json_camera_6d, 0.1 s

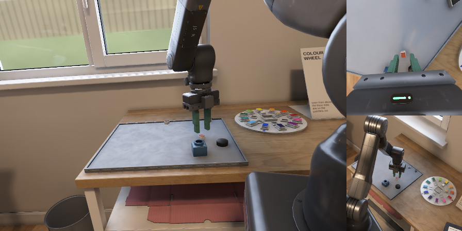R 96 40 675, 8 94 32, 89 -21 41, 30. Base. Camera 312, -7 -94 -32
{"arm": {"position": [0.096, 0.040, 0.675], "rotation": [-0.458, -0.255, 0.852, 0.886, -0.213, 0.412], "gripper": 0.030}, "base": [0.000, 0.000, 0.000]}

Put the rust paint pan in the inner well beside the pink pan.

{"arm": {"position": [0.094, 0.045, 0.675], "rotation": [-0.468, -0.259, 0.845, 0.881, -0.214, 0.422], "gripper": 0.030}, "base": [0.000, 0.000, 0.000]}
